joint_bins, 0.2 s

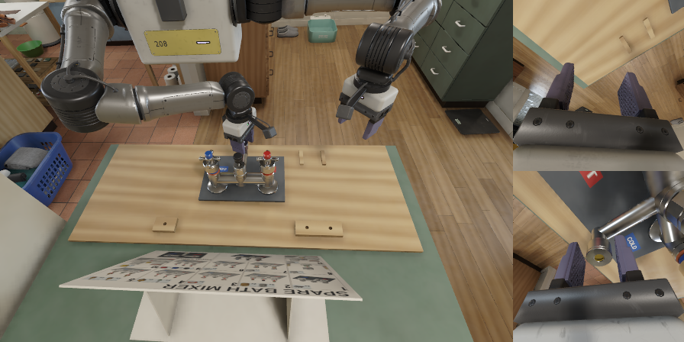R joints 82 -10 -103 103 -101 80 -130, 290 167 954, 0 1 -100, 91 -42 0, 42. L joints 91 90 -89 125 91 -91 -16, 357 450 1083, 0 0 -100, -77 -64 0, 60. Torso joints 388. Base. Camera 816 253 1485, -62 -6 -78, -4 100 -5

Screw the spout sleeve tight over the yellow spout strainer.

132 127 124 128 131 124 62 114 128 128 128 128 128 128 128 164 128 128 128 128
